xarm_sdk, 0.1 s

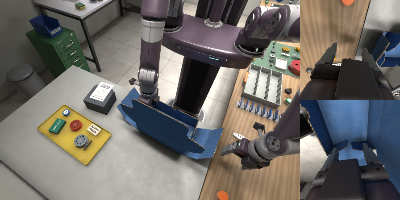R 416 -113 85, 2 -1 -100, 100 -3 2, 77. L 461 284 85, -1 -17 -98, -7 -98 17, 80. Base. Camera 773 83 710, -53 -28 -80, -46 89 0
right.set_servo_cartesian([415.5, -113.0, 85.4, 179.1, 0.4, 88.5])
right.set_gripper_position(699)
left.set_servo_cartesian([460.8, 283.9, 84.7, 169.9, 0.1, -4.1])
left.set_gripper_position(725)
base.move(0.0, 0.0, 0.0)

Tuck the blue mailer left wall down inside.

right.set_servo_cartesian([414.7, -112.7, 74.5, 180.0, -0.1, 88.6])
right.set_gripper_position(709)
left.set_servo_cartesian([461.1, 262.0, 86.8, 168.4, 0.0, -4.1])
base.move(0.0, -0.1, 0.0)
